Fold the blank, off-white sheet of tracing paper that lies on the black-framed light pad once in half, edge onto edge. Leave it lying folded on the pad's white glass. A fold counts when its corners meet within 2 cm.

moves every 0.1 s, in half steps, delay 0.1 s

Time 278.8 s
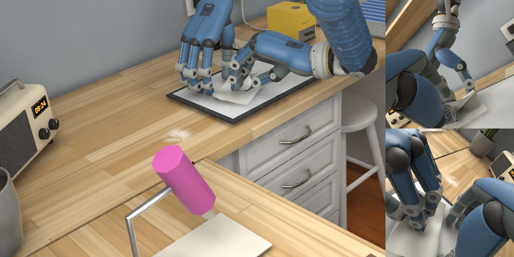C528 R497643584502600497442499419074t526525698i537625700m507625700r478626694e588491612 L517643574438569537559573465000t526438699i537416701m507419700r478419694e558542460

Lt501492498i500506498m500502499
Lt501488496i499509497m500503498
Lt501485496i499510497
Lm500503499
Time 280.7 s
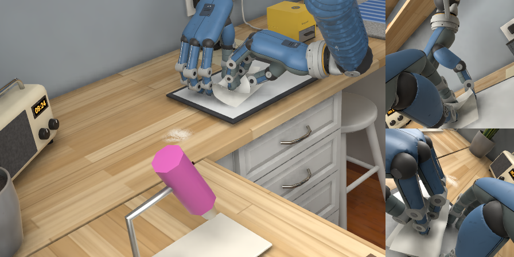C528 R497643584502600497442499419075t526525698i537625700m507625700r478626694e588491612 L515643576438569537559573465000t526437699i538416701m507420700r478419694e558542461

L497502502
L497502502
L500500503
hold
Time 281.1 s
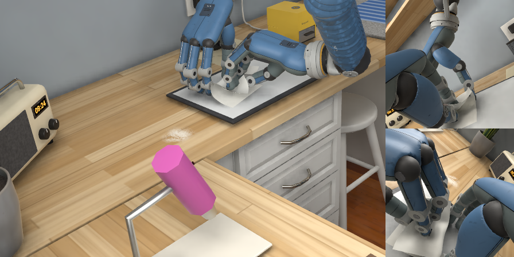C528 R497643584502600497442499419075t526525698i537625700m507625700r478626694e588491612 L514643576438569537559573465000t526437699i538416701m507420700r478419694e558542461

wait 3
L502498499t501494498i499505498m500501499r500499500
L502496499t501496499i499503499m500498500r500497500
L502494499t501503499i499494499m500490500r500490500
L503492498t501500499i500498499m500494500r500494500
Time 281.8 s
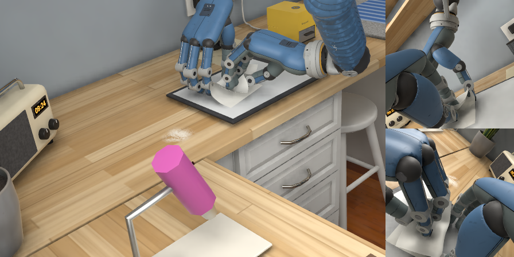C528 R497643584502600497442499419075t526525698i537625700m507625700r478626694e588491612 L514643576438569537559573465000t526437699i537416701m507419699r478419693e558542461

L503492498t501508499i500488499m500488500r500489500
L503492498t500503500i500495500m500497500r500497500
L504494499t500509500i500490500m500491500r500491500
L504494499t500504500i500497500m500496500r500496500
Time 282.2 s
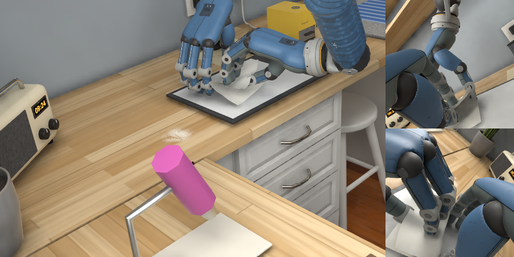C528 R497643584502600497442499419075t526525698i537625700m507625700r478626694e588491612 L514642576438569537559573465009t526442698i537407700m507408699r478408693e558541460

L506494498t500509500i500492500m500491500r500491500
L506494498t500503500i500498500m500497500r500497500
L509494496t500508500i500493500m500492500r500492500
L511494494t500503500i500497500m500497500r500497500
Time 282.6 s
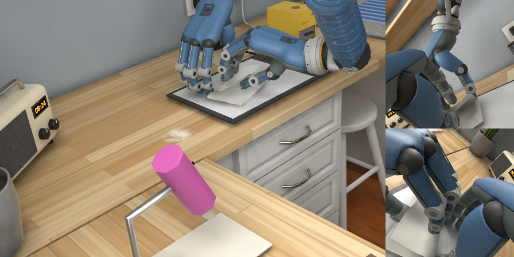C528 R497643584502600497442499419075t526525698i537625700m507625700r478626694e588491612 L515640576438569537559573465023t526449698i537401700m507401699r478400693e558540460

L516494491t500507500i500493500m500494500r500493500
L519494488t500503500i500497500r500497500
L525496486t500505500i500495500m500495500r500495500
L529496485
